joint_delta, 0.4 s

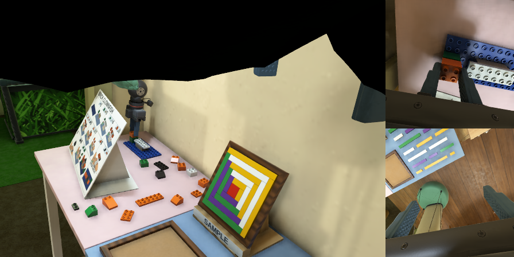R joints 65 71 -42 122 -84 115 -132, 599 -433 618, 0 0 -100, 0 -100 0, 110. L joints 70 63 -110 60 103 -57 9, 707 783 56, -8 -2 -100, 26 -97 -1, 30. Torso joints 885. Base. Camera 423 -633 672, 35 86 -38, 93 -35 6

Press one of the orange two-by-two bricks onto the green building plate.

R500498499499499501500500 L490492503487505505494470 B500500500
